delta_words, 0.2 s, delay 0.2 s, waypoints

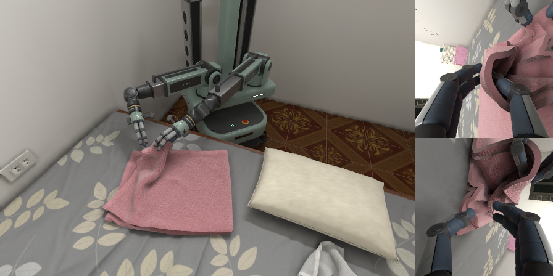R -286 709 641, 33 49 -81, 18 -87 -45, 30, tips 0 -24 145, 12 23 146, -12 23 147. L -192 652 566, -71 25 -65, 2 94 35, 0, tips 0 10 146, 12 -9 148, -12 -6 148. Camera 775, 1 73 69, 100 -1 0

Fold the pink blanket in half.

R left 20 up 6 near 22 tipaway 13 cw 1 tipleft 5 open 1t500499501i500499500m500500500 L right 24 up 1 near 2 tipnear 1 close 1t500470482i500525487m500526485
